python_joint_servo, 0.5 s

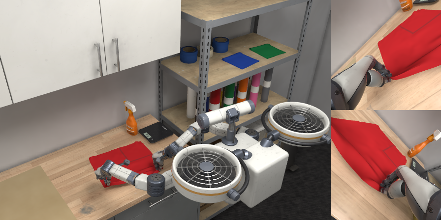R joints 92 -24 -93 84 56 -91 98, 340 230 926, 0 0 -100, 98 18 0, 0, tips 15 36 125, 24 49 125, 6 49 126, -10 41 59, -21 40 53. L joints 44 104 -51 79 121 -54 -35, 373 533 965, 0 -1 -100, -99 11 0, 0, tips 14 -39 126, 24 -48 125, 6 -48 126, -10 -43 56, -22 -42 51. Torso joints 529. Camera -921 1076 2326, 68 -48 -55, -58 -81 0
right.servo_j([1.611, -0.417, -1.629, 1.460, 0.972, -1.586, 1.707])
right.gripper.move(0.000)
right.move_thumb(0.015, 0.036, 0.125)
right.move_index(0.024, 0.049, 0.125)
right.move_middle(0.006, 0.049, 0.126)
right.move_ring(-0.010, 0.041, 0.059)
right.move_little(-0.021, 0.040, 0.053)
left.servo_j([0.775, 1.810, -0.889, 1.387, 2.120, -0.948, -0.606])
left.gripper.move(0.000)
left.move_thumb(0.014, -0.039, 0.126)
left.move_index(0.024, -0.048, 0.125)
left.move_middle(0.006, -0.048, 0.126)
left.move_ring(-0.010, -0.043, 0.056)
left.move_little(-0.022, -0.042, 0.051)
torso.move(0.529)

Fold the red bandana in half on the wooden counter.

right.servo_j([1.641, -0.406, -1.584, 1.484, 0.996, -1.622, 1.696])
right.move_thumb(0.019, 0.070, 0.110)
right.move_index(0.019, 0.032, 0.118)
right.move_middle(0.005, 0.034, 0.117)
right.move_ring(-0.011, 0.042, 0.056)
right.move_little(-0.021, 0.040, 0.052)
left.servo_j([0.784, 1.840, -0.898, 1.415, 2.134, -0.948, -0.602])
left.move_thumb(0.019, -0.073, 0.109)
left.move_index(0.019, -0.034, 0.119)
left.move_middle(0.004, -0.032, 0.117)
left.move_ring(-0.011, -0.044, 0.055)
